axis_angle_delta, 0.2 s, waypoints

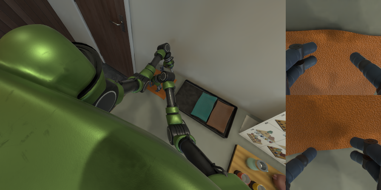R 470 212 57, 0 2 -100, 2 -100 -2, 50, tips 0 -34 146, 12 33 147, -12 33 147. L 671 215 57, 0 -2 -100, 1 -100 2, 50, tips 0 34 146, 12 -33 146, -12 -33 147. Base. Head 37 65. Camera 83 38 807, 33 25 -91, 61 -80 0

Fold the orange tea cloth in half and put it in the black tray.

right position: 0.3 0.0 -3.4; rotation: -1.00 0.08 0.05 2.4; gripper: 5.0; thumb: 0.0 -0.1 0.0; index: 0.0 0.0 0.0; middle: 0.0 0.0 0.0
left position: 0.3 0.2 -3.4; rotation: 0.93 -0.09 0.35 1.4; gripper: 5.0; thumb: 0.0 0.0 0.0; index: 0.0 0.0 0.0; middle: 0.0 0.0 0.0
base: 0.0 0.0 0.0
